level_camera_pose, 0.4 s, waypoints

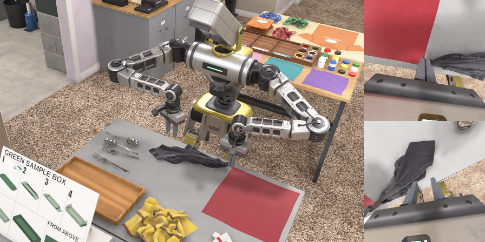R 4 1033 1313, 0 100 0, -68 0 73, 33. L 265 1080 1175, -2 100 0, -86 -2 51, 2. Base. Camera 1952, 3 59 80, 100 -5 0
R501758578500600500432500573033 L566770544498600500414498551002 B500500500

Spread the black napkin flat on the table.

R516766579499600500419499559030 L566770544498600500414498551000 B499500500
